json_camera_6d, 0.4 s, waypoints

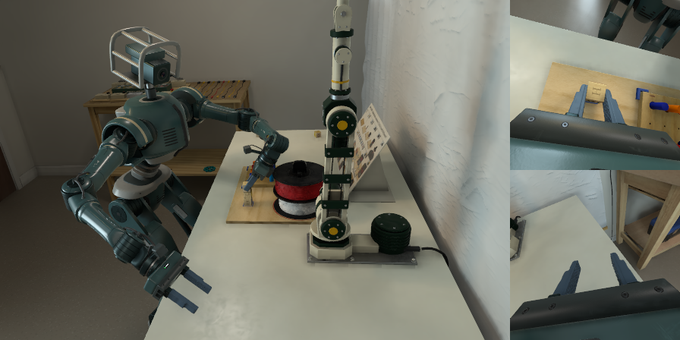R -133 305 929, 83 55 -9, -38 43 -82, 56. L -27 58 1473, -53 74 42, 11 -43 90, 29. Base. Camera 786, -6 -90 -44
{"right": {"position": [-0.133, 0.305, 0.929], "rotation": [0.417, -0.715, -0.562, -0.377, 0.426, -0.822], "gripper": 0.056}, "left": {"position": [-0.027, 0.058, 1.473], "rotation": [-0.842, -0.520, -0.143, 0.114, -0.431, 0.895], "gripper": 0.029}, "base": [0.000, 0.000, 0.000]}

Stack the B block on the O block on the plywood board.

{"right": {"position": [-0.132, 0.305, 0.929], "rotation": [0.418, -0.714, -0.562, -0.377, 0.426, -0.822], "gripper": 0.056}, "left": {"position": [-0.026, 0.060, 1.475], "rotation": [-0.826, -0.541, -0.160, 0.114, -0.437, 0.892], "gripper": 0.056}, "base": [0.000, 0.000, 0.000]}
